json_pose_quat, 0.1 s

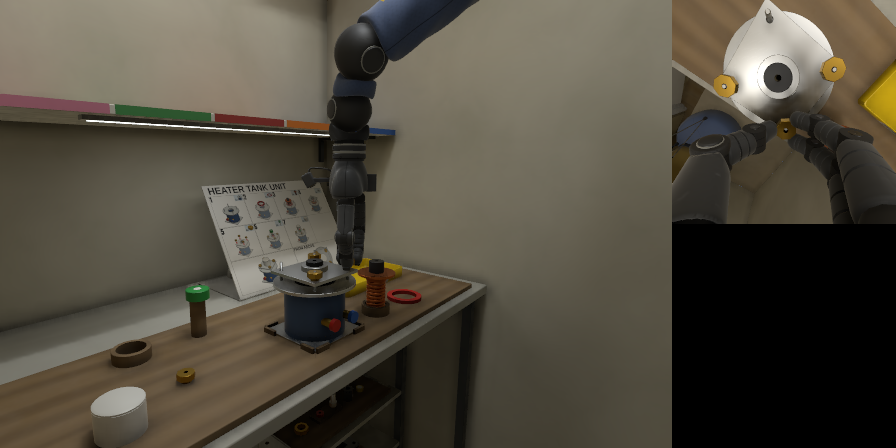R 832 -241 159, 0 0 -100, 55 -83 0, 13, tips 0 -19 176, 15 16 177, -15 16 178. Base. Camera 369 310 344, 66 -73 -17, -74 -67 1
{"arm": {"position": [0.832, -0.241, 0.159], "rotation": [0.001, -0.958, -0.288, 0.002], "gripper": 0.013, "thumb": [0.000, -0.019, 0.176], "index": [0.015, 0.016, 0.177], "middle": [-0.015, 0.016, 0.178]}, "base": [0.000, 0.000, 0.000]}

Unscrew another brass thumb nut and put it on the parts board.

{"arm": {"position": [0.831, -0.240, 0.160], "rotation": [0.001, -0.958, -0.286, 0.002], "gripper": 0.001, "thumb": [0.000, -0.003, 0.169], "index": [0.015, 0.005, 0.173], "middle": [-0.015, 0.005, 0.173]}}
